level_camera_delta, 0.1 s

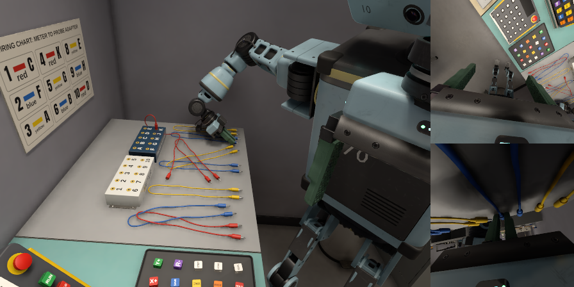R 111 572 949, 76 64 -14, 18 -1 98, 11. L 151 171 146, -1 100 0, -63 -1 78, 110. Base. Camera 587, 4 53 85, 100 -7 0

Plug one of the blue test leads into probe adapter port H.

R500489502501499505489 L500499501 B500500500
